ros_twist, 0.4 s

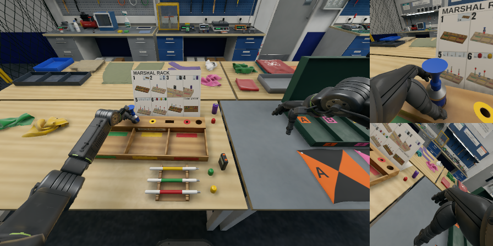R 491 -358 262, 0 0 -100, 100 0 0, 81, tips 13 -10 103, 18 89 104, 3 90 105, -11 90 102, -24 88 86. L 707 297 87, 35 -47 -81, -82 -57 -2, 74, tips 12 4 104, 20 -83 105, 6 -82 105, -8 -34 55, -18 -33 50. Base. Head 0 45. Camera 135 -1 615, 71 0 -71, 0 -100 0

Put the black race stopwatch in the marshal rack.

right_twist: {linear: {x: 0.000, y: 0.000, z: 0.000}, angular: {x: 0.00, y: 0.00, z: 0.00}}
right_gripper: {position: 0.081}
right_thumb: {thumb_x: 0.000, thumb_y: 0.000, thumb_z: 0.000}
right_index: {index_x: 0.000, index_y: 0.000, index_z: 0.000}
right_middle: {middle_x: 0.000, middle_y: 0.000, middle_z: 0.000}
right_ring: {ring_x: 0.000, ring_y: 0.000, ring_z: 0.000}
right_little: {little_x: 0.000, little_y: 0.000, little_z: 0.000}
left_twist: {linear: {x: -0.048, y: 0.050, z: 0.096}, angular: {x: 0.04, y: 0.03, z: -0.07}}
left_gripper: {position: 0.074}
left_thumb: {thumb_x: 0.000, thumb_y: 0.000, thumb_z: 0.000}
left_index: {index_x: 0.000, index_y: 0.000, index_z: 0.000}
left_middle: {middle_x: 0.000, middle_y: 0.000, middle_z: 0.000}
left_ring: {ring_x: 0.000, ring_y: 0.000, ring_z: 0.000}
left_little: {little_x: 0.000, little_y: 0.000, little_z: 0.000}
cmd_vel: {linear: {x: 0.000, y: 0.000}, angular: {z: 0.000}}
head: {pan: 0.00, tilt: 0.00}
